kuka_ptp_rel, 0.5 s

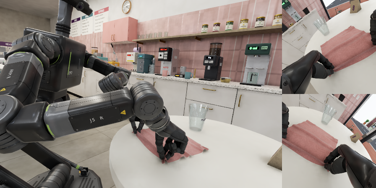R joints 33 54 -13 91 74 -69 -17, 529 -371 16, -3 12 -99, 89 46 3, 0, tips 15 37 125, 24 48 125, 7 48 126, -10 40 64, -21 39 58. L joints 80 -20 -93 75 35 -104 120, 444 -200 16, 8 -10 -99, -89 -45 -3, 0, tips 15 -38 126, 25 -48 125, 6 -50 126, -10 -40 64, -21 -39 58. Torso joints 191. Camera 425 -795 279, 4 98 -18, 100 -3 7

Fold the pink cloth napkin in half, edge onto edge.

R: PTP_REL {A1 0.15, A2 0.17, A3 0.06, A4 0.21, A5 0.10, A6 -0.24, A7 0.18}
R: SET_thumb({thumb_x 0.0, thumb_y 2.6, thumb_z -1.2})
R: SET_index({index_x -0.1, index_y -1.1, index_z -0.6})
R: SET_middle({middle_x 0.1, middle_y -1.0, middle_z -1.0})
R: SET_ring({ring_x 0.2, ring_y -0.2, ring_z -4.2})
R: SET_little({little_x 0.4, little_y 0.1, little_z -2.7})
L: PTP_REL {A1 0.14, A2 0.08, A3 0.22, A4 0.33, A5 0.07, A6 -0.31, A7 0.02}
L: SET_thumb({thumb_x 0.1, thumb_y -1.2, thumb_z -0.6})
L: SET_ring({ring_x 0.1, ring_y 0.1, ring_z -4.0})
L: SET_little({little_x 0.2, little_y -0.2, little_z -3.8})
